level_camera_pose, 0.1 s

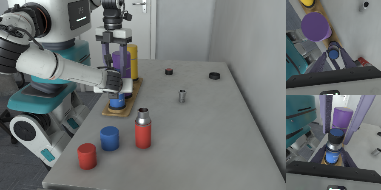R -105 408 909, -3 50 87, 100 0 3, 60. L -106 330 906, 0 100 0, 88 0 -47, 60. Base. Camera 501, 0 43 90, 100 0 0
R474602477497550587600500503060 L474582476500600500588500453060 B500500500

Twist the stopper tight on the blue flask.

R474602477497550587600500503050 L473582476500600500588500453020
